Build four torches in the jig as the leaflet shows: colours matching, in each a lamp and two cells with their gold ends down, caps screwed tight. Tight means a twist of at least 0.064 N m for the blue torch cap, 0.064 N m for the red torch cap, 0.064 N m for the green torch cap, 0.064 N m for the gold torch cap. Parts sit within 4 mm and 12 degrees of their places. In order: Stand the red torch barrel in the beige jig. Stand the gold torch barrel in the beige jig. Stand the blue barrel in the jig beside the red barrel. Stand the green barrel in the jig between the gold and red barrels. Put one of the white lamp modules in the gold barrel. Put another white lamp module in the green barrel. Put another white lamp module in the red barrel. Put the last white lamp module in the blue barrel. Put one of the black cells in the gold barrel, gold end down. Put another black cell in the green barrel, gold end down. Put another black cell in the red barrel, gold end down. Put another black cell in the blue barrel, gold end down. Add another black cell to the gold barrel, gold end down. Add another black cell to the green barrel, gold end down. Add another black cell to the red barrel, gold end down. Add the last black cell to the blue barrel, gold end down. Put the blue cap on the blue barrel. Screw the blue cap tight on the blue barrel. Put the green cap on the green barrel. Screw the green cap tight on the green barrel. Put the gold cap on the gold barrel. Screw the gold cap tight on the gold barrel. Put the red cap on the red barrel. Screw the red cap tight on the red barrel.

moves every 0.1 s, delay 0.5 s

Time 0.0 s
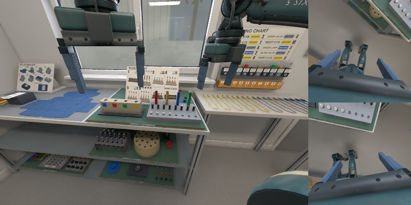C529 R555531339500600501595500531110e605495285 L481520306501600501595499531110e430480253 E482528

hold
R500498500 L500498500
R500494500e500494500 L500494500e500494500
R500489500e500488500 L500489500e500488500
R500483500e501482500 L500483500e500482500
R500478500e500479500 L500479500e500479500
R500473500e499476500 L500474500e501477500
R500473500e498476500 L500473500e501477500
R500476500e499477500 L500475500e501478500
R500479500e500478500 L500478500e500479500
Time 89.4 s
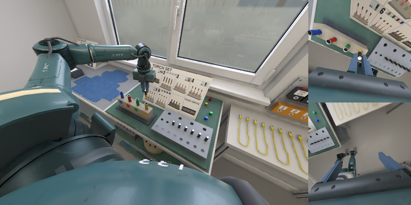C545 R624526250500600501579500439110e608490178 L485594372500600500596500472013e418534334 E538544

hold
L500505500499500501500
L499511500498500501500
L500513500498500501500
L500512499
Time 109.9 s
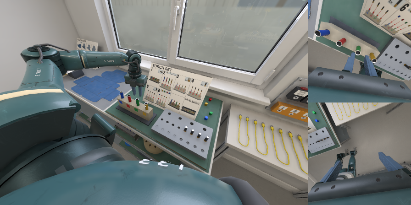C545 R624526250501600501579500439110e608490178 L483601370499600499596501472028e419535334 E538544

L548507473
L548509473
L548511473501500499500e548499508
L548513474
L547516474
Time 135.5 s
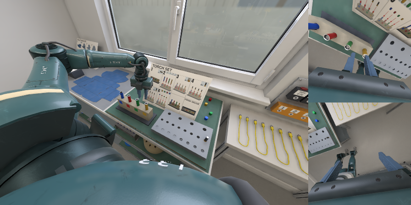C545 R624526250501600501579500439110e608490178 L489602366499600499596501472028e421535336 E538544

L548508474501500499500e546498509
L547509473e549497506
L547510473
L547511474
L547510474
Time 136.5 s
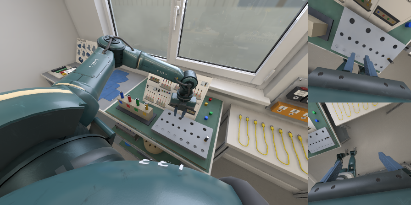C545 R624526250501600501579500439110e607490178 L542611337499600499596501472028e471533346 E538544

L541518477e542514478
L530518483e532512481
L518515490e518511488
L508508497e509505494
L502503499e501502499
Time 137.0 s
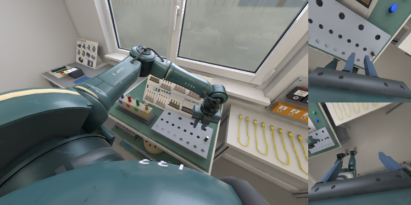C545 R624526250501600501579500439110e607490178 L564617324499600500596500472028e492538341 E538544

hold
hold
L500507501
L500513501
L500516500
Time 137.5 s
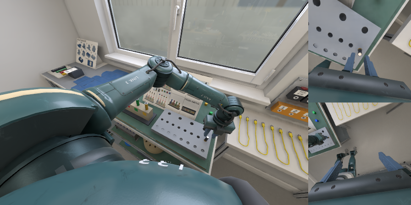C545 R624526250500600501579500439110e607490178 L575624318500600500596500472028e506544333 E538544

L500514500
L500509499
L500503500
hold
L500500501500500500481
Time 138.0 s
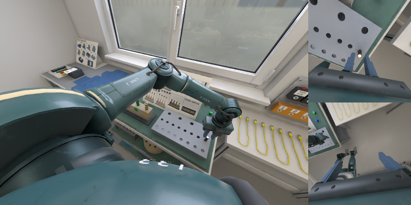C545 R624526250500600501579500439110e607490178 L575627318500600500596500472028e507545333 E538544

L500500500
hold
hold
hold
hold
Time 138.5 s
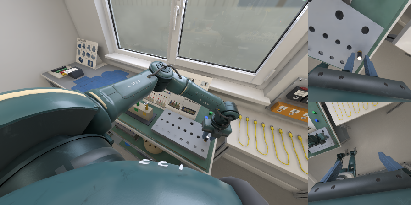C545 R624526250500600501579500439110e607490178 L575631318500600500596500472025e507547332 E538544

L500500500500500500495
L500500500500500500504
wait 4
L500489501
L498477502
L491464506
L481458510
L470460517
L461467522
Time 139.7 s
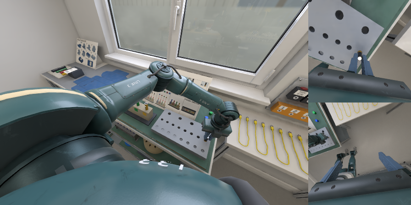C545 R624526250500600501579500439110e607490178 L575631318500600500596500472013e507547332 E538544

L456474524
L455478525
L454482526e451486512
L453484527e448488509
L452486527e447493506
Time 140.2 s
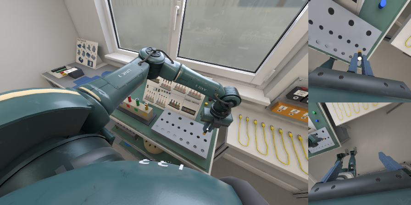C544 R624526250500600501579500439110e607490178 L568613322500600500596500472013e498537338 E538544

L452488527e449494502
L452490528
L452491528
L452491527
L452493527
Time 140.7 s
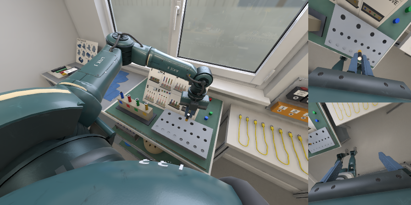C545 R624526250500600501579500439110e608490178 L545602335501600500596499472013e472529346 E538544

L451494528
L452494528
L452495528e461505484
L452496528500500500500e465505483
L451497528e469506483
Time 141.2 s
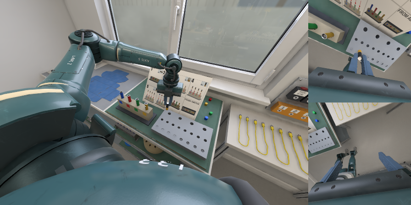C545 R624526250500600501579500439110e608490178 L517596351500600500596500472013e440529344 E538544

L452497528
L451498528
L452498528
L451500528
L452501528
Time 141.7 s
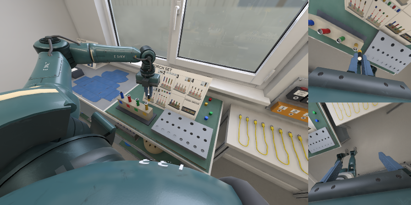C545 R624526250500600501579500439110e608490178 L491593366501600500596499472013e420532335 E538544

L452502528
L454504526
L465506520
L477507514
L490504507
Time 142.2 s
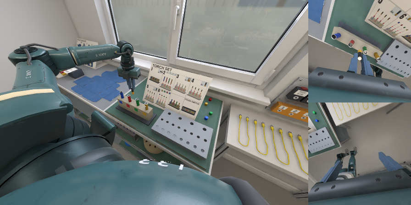C545 R624526250500600501579500439110e607490178 L465593380501600500596499472013e410536328 E538544

hold
hold
hold
L500505500499500500500
L500511500498500501500
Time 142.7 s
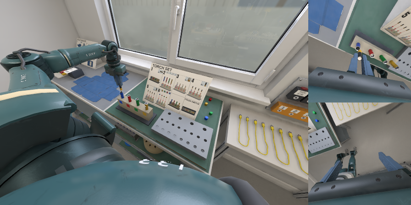C545 R624526250500600501579500439110e608490178 L447595390500600500596500472013e408538326 E538544

L501513500
L501512500
L500515500
L500519500
L500520500
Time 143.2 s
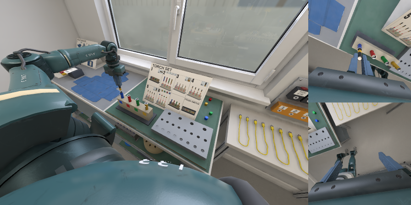C545 R624526250500600501579500439110e607490178 L446596390500600500596500472013e408538326 E538544

L500517500
L500510500
hold
hold
L500500500499500500515
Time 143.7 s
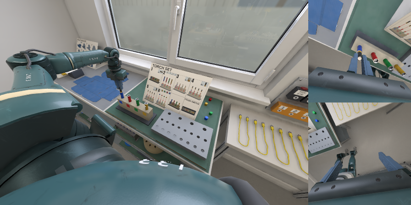C544 R624526250500600501579500439110e607490179 L447604391499600498596500472013e409539327 E538544

hold
L500500500500500500500
hold
hold
hold
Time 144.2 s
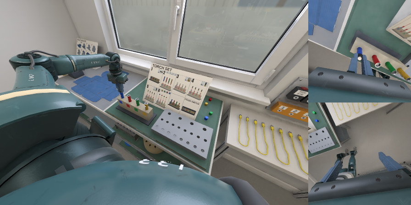C545 R624526250500600501579500439110e607490178 L447609391499600498596500472013e410539328 E538544

L503494500
L506486499
L512478498e503494502
L516475498e505492503
L515480498
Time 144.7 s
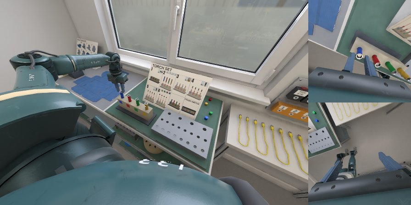C545 R624526250500600501579500439110e607490178 L447609391499600498596500472028e410539328 E538544

L510488499
L506494499
hold
hold
hold
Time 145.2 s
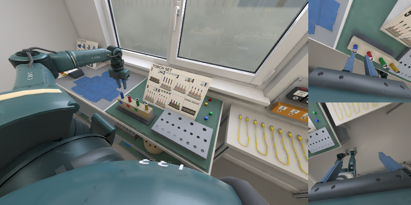C544 R624526250501600501579500439110e608490178 L452600390499600498596500472028e411537329 E538544

B500498497
B503492488
L500500500 B506484475
B509476462
B511471454
B512468450
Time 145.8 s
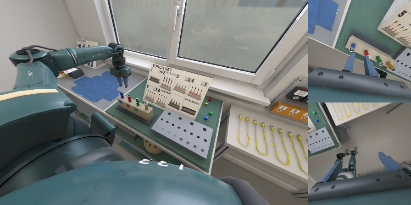C545 R624526250500600501579500439110e608490178 L454597390499600498596500472028e412536329 E538544

B512468452
B511472457
B508478466
B505486477
hold
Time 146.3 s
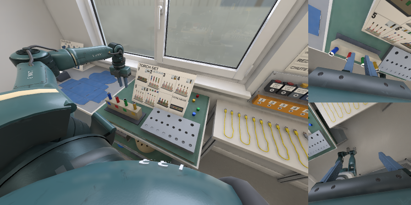C545 R624526250501600501579500439110e608490176 L454597390499600498596500472028e415536330 E538544

hold
hold
hold
hold
hold
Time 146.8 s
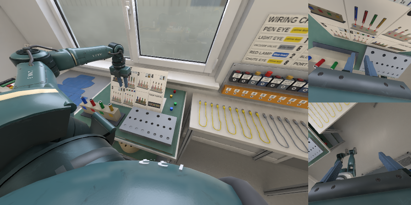C544 R624526250500600501579500439110e607490179 L454597390499600498596501472028e411536329 E538544

hold
L501499500500499500512
L505492499500492500500
L512484499500485500500
L527482497501481501500
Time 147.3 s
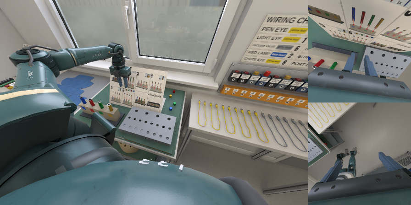C544 R624526250500600501579500439110e607490178 L454597390499600498596500472028e411536329 E538544

L542483496501480501500
L551486495500480500500
L553488494500481500500
L553491493500481500500
L553492494501480500500e534488516
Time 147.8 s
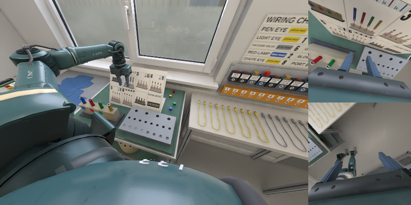C545 R624526250500600501579500439110e608490178 L457593389500600498599500486040e414535331 E538544

L553494494501480500500e537487515
L553495494501480500500e538489513
L554498494500481500500e542492512
L554502494500481500500
L553508494501480500500
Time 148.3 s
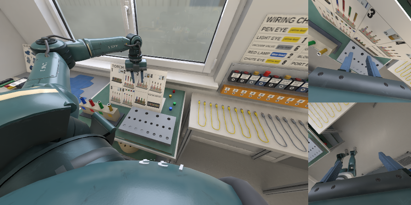C545 R624526250501600501579500439110e608490178 L481587387499600498598501518040e425531338 E538544

L550515494501480500500
L545525495501480500500
L538535496501481500500
L527544497501481499500
L518550498501481499500
